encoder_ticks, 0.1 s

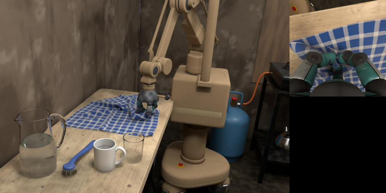R joints -66 49 152 1 90 15, 239 487 45, -1 0 -100, 62 79 0, 7, tips 0 -15 115, 11 6 114, -12 7 115. Torso joints 64. Camera -14 1713 592, 20 -91 -35, -97 -23 4
1292,2603,3781,2055,3073,2216,7,0,-15,115,11,6,114,-12,7,115,64

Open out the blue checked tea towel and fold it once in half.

1295,2590,3784,2055,3072,2213,0,0,-6,109,-1,0,102,1,-1,101,64
